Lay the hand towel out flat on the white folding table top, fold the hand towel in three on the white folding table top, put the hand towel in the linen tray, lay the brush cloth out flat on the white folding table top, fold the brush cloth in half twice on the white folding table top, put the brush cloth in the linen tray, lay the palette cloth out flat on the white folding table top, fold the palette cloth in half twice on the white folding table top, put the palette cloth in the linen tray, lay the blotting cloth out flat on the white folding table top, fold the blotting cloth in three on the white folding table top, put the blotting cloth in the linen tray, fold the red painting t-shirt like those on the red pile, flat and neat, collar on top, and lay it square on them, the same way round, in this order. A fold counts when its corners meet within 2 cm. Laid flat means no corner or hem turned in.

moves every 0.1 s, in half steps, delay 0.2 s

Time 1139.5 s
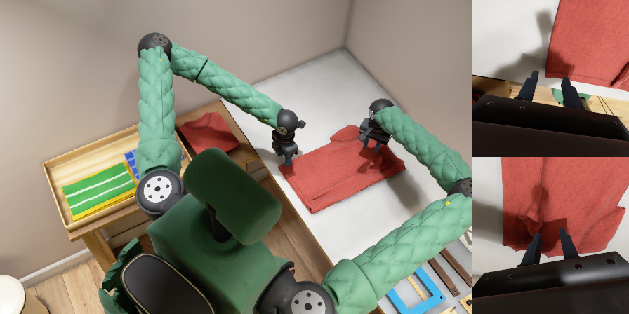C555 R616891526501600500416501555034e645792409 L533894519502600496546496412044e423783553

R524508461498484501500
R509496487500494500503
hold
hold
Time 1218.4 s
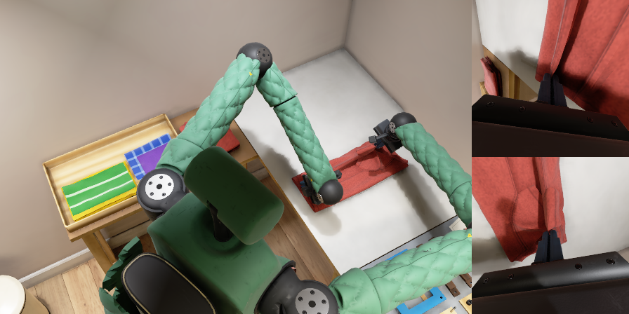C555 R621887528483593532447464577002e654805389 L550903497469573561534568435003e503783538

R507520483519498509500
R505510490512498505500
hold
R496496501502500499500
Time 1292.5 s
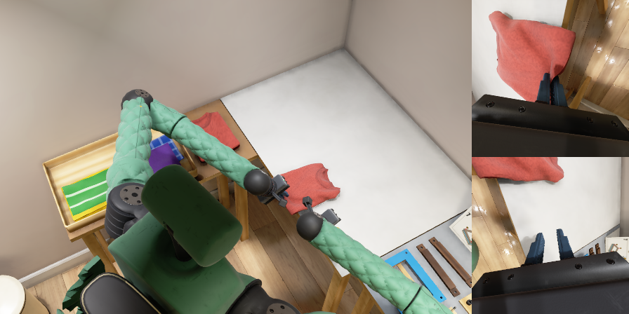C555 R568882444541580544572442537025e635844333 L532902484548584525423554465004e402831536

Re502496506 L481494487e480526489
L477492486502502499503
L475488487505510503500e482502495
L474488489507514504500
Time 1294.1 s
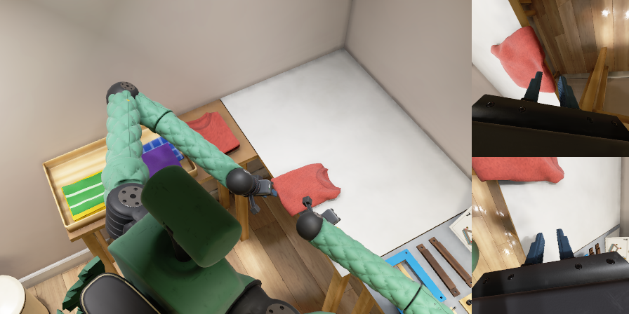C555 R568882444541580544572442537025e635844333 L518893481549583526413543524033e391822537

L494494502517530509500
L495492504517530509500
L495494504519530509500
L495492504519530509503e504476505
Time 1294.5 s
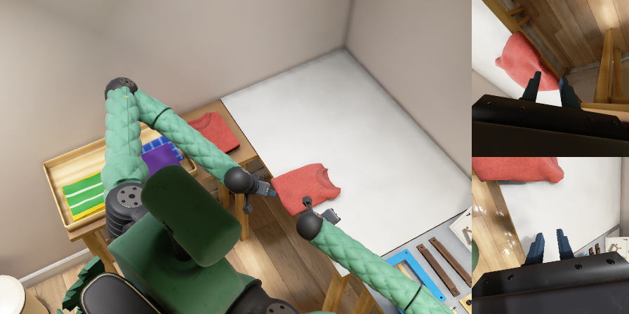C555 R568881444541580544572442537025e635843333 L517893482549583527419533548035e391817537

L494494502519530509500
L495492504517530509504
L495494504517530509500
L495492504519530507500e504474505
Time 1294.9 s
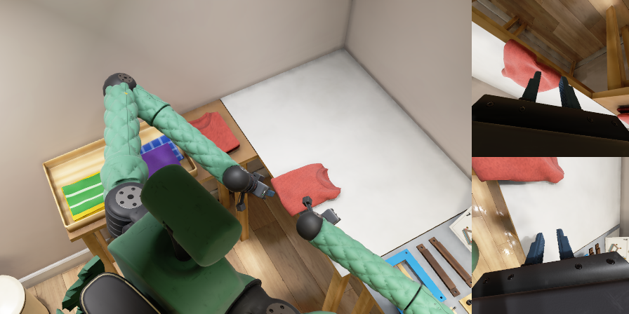C555 R568881444541580544572442537025e635843333 L516892483550582527430519569038e390813538

L496494501519530507500
L497492503517528507500
L498494501512518507504
L498498499
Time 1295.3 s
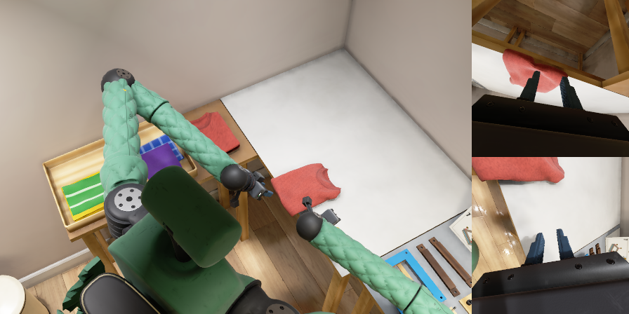C555 R567882444541580544572442537025e635844333 L515891484551582527447505584039e390808539

L499498498500500500497
hold
L499498498500500500500
hold
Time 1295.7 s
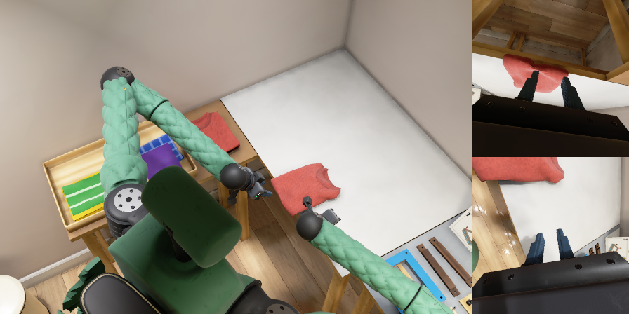C555 R568882444541580544572442537025e635844333 L515891485551582527453500588043e390806539

hold
hold
R490500501500500500505 L500496500507512504500
R479502506 L501496502515524508505
R473504508501500498500 L499496504519530509500e514474504
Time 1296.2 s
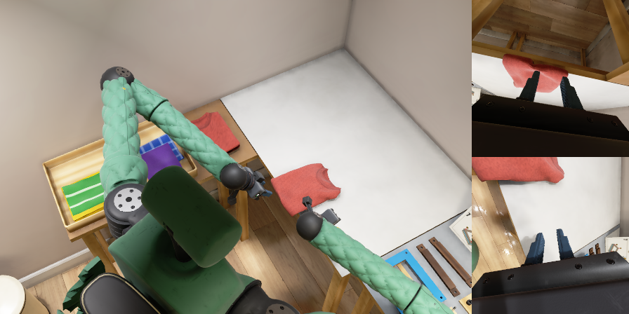C555 R568882444541580544572442537025e635844333 L515891485551582527453500589040e389806539

R473504508 L499498502519530509500
R473504508 L499496502519528509500
R473504506499500498505 L499498502519530509500
R471504507501500498500 L499496504519530509500e502492499
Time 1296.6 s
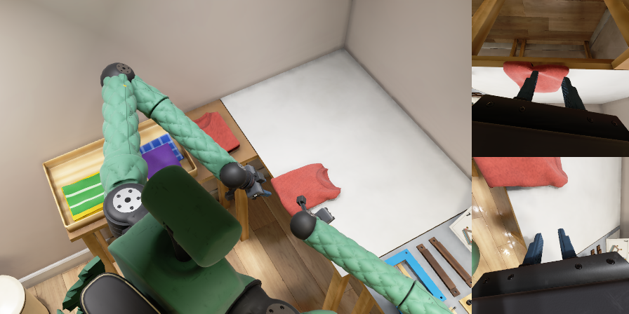C555 R563883446542579544572441537030e633847339 L515890486551581527472486595045e391802540

R473504508 L499498504517528509500e498502499
R473504508 L501498504517528509500
R473506508501500498505 L502500506519528509504
R475504507 L502494506519530509500e502496499
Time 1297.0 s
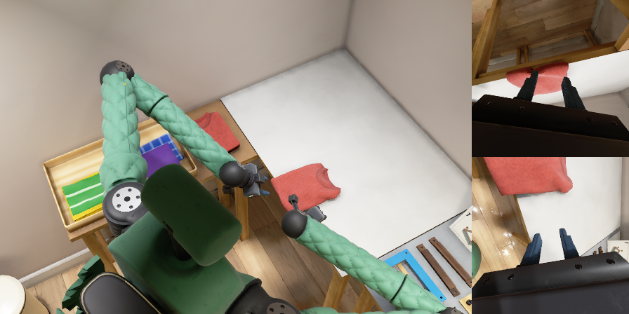C555 R557884448543578545571440537035e630850345 L515890487552581527494472596045e390800539

R475504507e488512531 L499496504518530511500e493508498
R473504508 L499496504520530511500
R474502510501500498505 L499496504519528509500
R476508509 L501500504519528507500e502496501
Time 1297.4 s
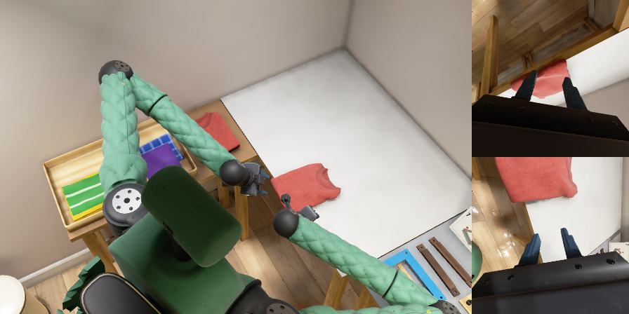C555 R552886450544578545570439536040e628854352 L515891489552581527517459590049e389800539

R474506512502500499504 L504500505517530507500e495506497
R474508516 L506502505516530506506
R470510524500500500505 L506502507515532500500e481510493
R470516526 L508506506512532498500e472522492
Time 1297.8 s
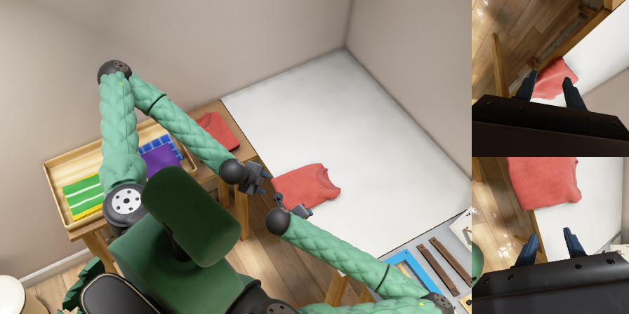C555 R546887453545577545570438536049e625857358 L515891490553581527538449577049e388800539

R469512528500500500504 L509504508512532498503e474522491
R469514528 L511504509512534498500
R473516529502500499504 L511506509512534498503e486504496
R475516526e481512533 L512508507513534500500e488512495
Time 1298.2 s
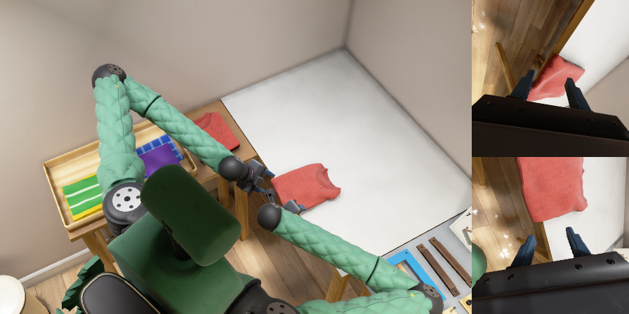C555 R540890459545577545570438536058e620860367 L517892493559578522555442561058e383803538

R480518523500500500515 L512514507513532500515e491518497
R487522519 L512518507508522500500
R496534514500500500518 L510530505504510499518
R505536511 L514534504502504499500
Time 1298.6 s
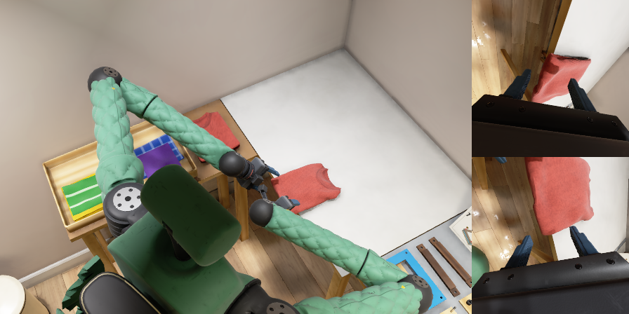C555 R534894466545577545570438536077e615863374 L519894495563576513567438540077e380804536

R511536507 L514536504
R509524502 L509522503
hold
hold
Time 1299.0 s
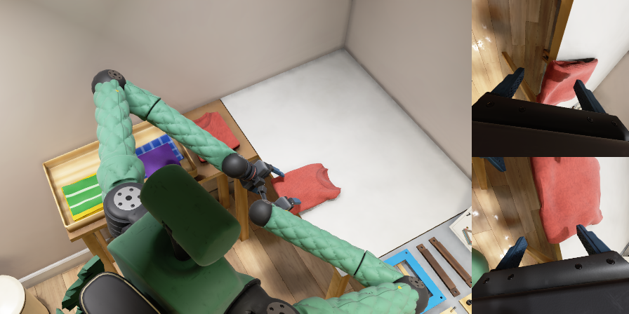C555 R535902469546577545570438536095e613866373 L522902497564576511569437536095e383808537

L499498496
hold
hold
hold
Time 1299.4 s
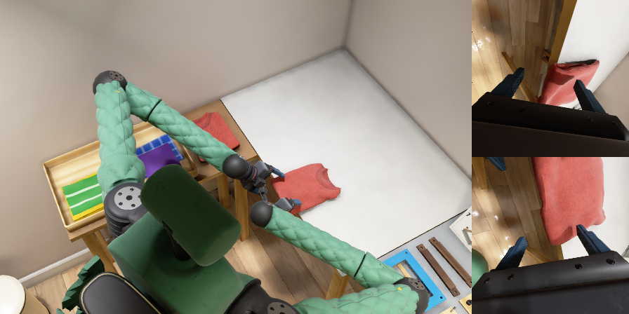C555 R535903469545577545570438536095e613866373 L522903497564576512569437536095e383809537

R501496498 L501496498
R501496498
L501498498
hold
hold
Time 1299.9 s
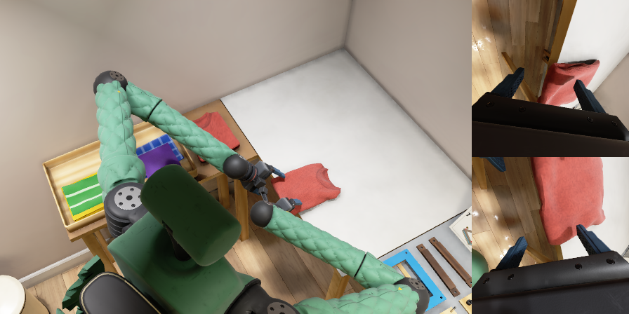C555 R535903469545577545570438536095e614866373 L523903497564576512569437536095e383809537

R512502505500500500503 L511500503500500500503
R524504511500500500506 L523504508500500500506
R530506516e513484494 L530506510
R528506517 L531504512
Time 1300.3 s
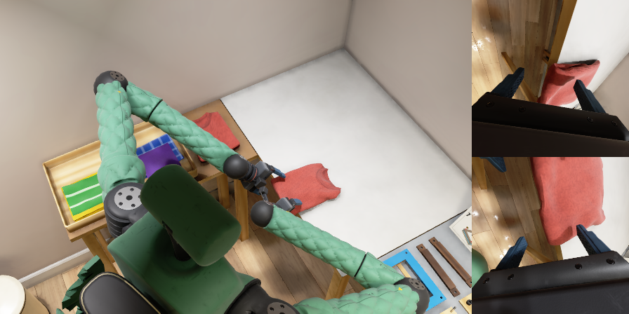C555 R536904469545577545570438536095e614866372 L523904497564576512569437536095e384809537

R527502515 L529500514
R526496511500500500497 L529498512500500500497e536494508
R524494510 L526494509
R519494507502500499483 L519492507500500500486
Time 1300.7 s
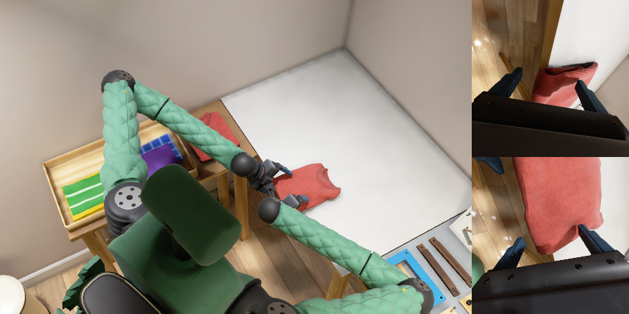C555 R543905473545577545570438536101e616863371 L530905500564576511569437536101e390810539

R506492500 L505492503
R496486495500500500485 L494486495500500500490
R489484493 L489486491500500500490
R487484491500500500485 L489484491502500499490
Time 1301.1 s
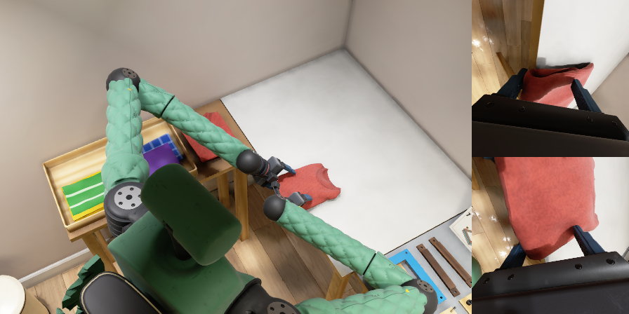C555 R546904475546577545570438535084e618861369 L534904502564576511569437536084e393808539

R489484493 L489484493502500499480
R494484493 L491484492500500500500
R497488497
L501494496
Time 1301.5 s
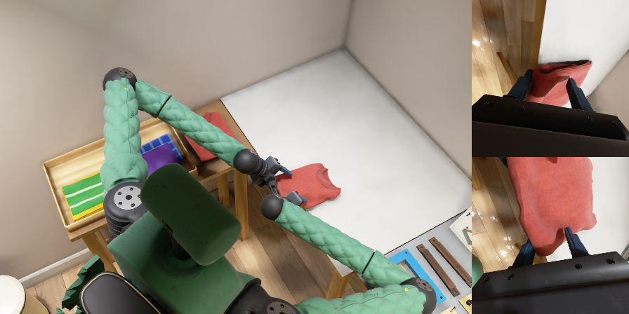C555 R544902474545577545570438536053e617861371 L531902501564576512569437536054e391808539

hold
hold
hold
hold
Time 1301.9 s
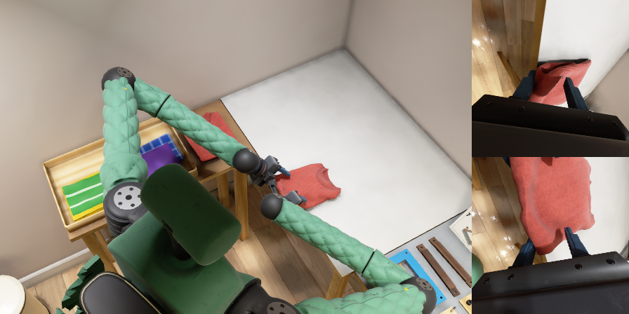C555 R544900474545577545570438536053e617861371 L531901501564576511569437536054e390807539

hold
hold
L499496498
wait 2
L499498496
hold
R499496496500500500494 L499496498500500500493
R501494498 L499494496
R501492498500500500486 L497494497500500500486
hold
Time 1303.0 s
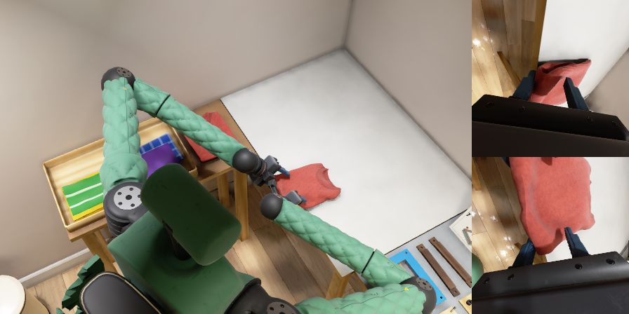C555 R543900473546577545570438536053e617861371 L531900501564576511569437536053e390807539

R497496497500500500490 L496496495500500500490
R495498497 L496498493
R494498495502500499490 L496498495500500500490
R496500495502500499490 L496500495500500500490e509496503
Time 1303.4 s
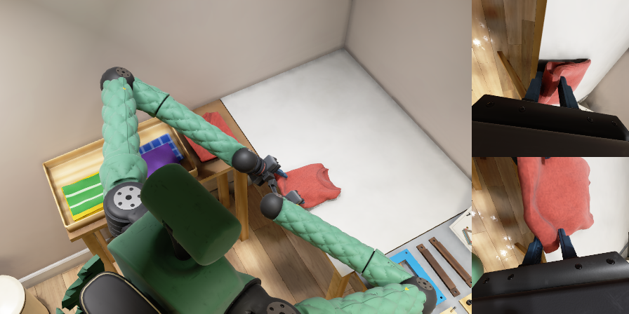C555 R544900473546577545570438536029e617861371 L530900501564576511569437536029e389807539

R496502495500500500493e501502502 L494502495502500499493
R496504495
R494500495500500500490 L497500497500500500495
R494506493501500502494 L494504493
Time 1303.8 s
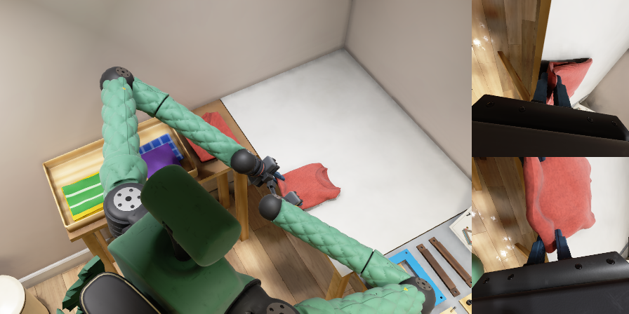C555 R543901473546577545570438536019e617862371 L529901500564576511569437536012e389807539

R494502493501500502495 L494502493
R494502493500500500500 L494500493
R494502495 L494500495
R497500497 L497500497
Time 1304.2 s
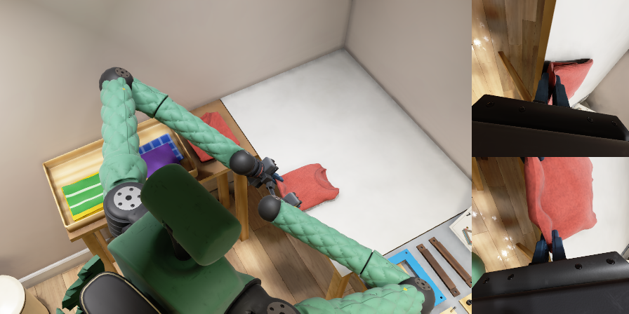C555 R542901472545577545570438536008e616863371 L528901500564576511569437536009e388807538

hold
hold
hold
hold
R506486498 L504484501
